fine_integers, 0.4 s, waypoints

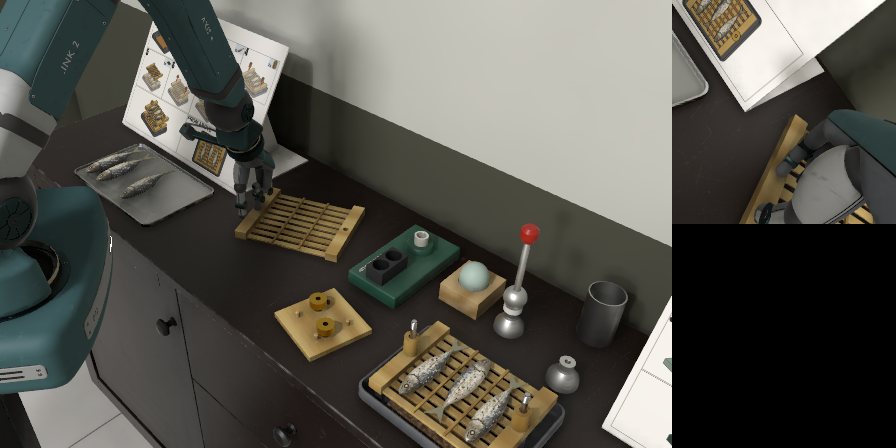R 343 394 885, -16 -21 -96, 59 76 -27, 19, tips 15 23 125, 16 70 125, 6 43 74. Base. Camera 343 -625 1597, 12 79 -60, 99 -15 1
34307,39360,88479,-9733,-28693,3918,1858,1499,2301,12455,1573,6975,12538,616,4344,7416,0,0,0

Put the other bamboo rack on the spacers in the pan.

33281,36924,88349,-9943,-28597,3989,1853,1482,2272,12472,1472,6975,12539,574,4384,7420,0,1,2
